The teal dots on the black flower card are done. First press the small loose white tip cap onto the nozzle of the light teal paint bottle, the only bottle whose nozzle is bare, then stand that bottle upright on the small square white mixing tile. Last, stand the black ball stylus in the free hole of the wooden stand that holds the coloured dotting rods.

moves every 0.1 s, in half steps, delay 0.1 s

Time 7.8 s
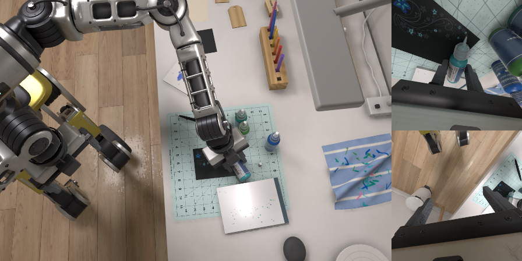C569 R427684295500600500563500578110e377636243 L518747313534592481584480551035e476666384

L500500500500500500495
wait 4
L500472502e499484506
L502444502501504496500e495468520
L500432502504520486500e495466524
L498444504511538479500e495474524
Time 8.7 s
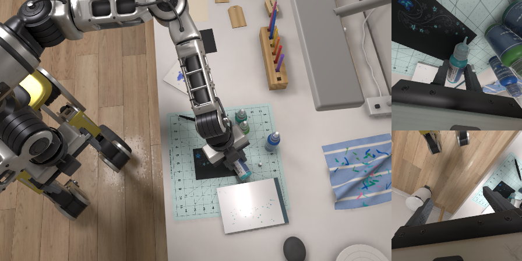C569 R427684295500600500563500578110e377636243 L518740313536591481584477548034e475661388

L496458498518550472500e496480516
L493474495522554467500e497486510
L487484488525556463500e498488504
L486488484527556461500e500502502
L482490482529554461500
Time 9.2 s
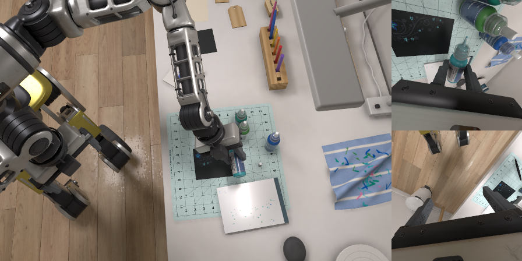C569 R427684295500600500563500578110e377636243 L516731312549584477587451506034e475658390

L482494482531552462500
L481494477533550462500e504510486
L479496475537548460500
L477498475539546461500e504508468
L476496471540544459500e504510468
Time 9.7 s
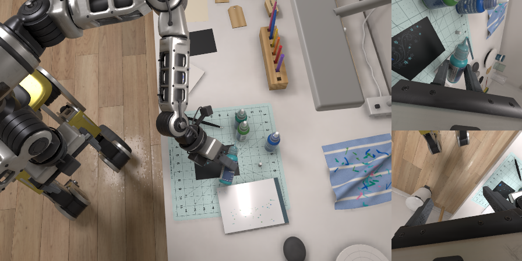C569 R427684295500600500563500578110e377636243 L511729306566569472549431447034e475660385

L474498470542540459500e505518464
L474498468544538459500e504518456
L472502468546538459500e502518454
L470504466546536459500e499514445
L470506466548532458500e497518441
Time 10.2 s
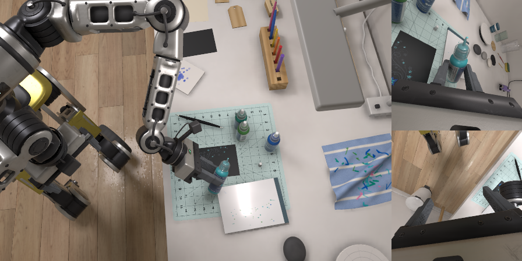C569 R427684295500600500563500578110e377636243 L503729298579553469499451413034e476664374

L472506466548528458500e495526443
Re500502500 L474510468543524463500e492534451
L477514473538520469500e491532457
L483520478527514477500
L486526484516508486500e490526466
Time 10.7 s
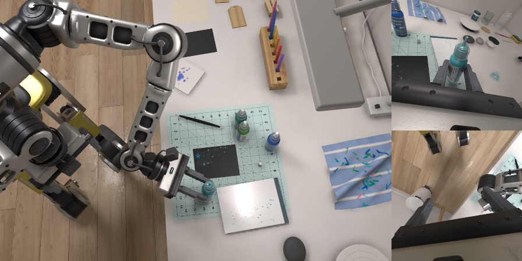C569 R427684295500600500563500578110e377636243 L497732290587537467467494406034e474671360

L491518493507504493500e496520487
L496508498
L500500500500500500500
hold
L500502500
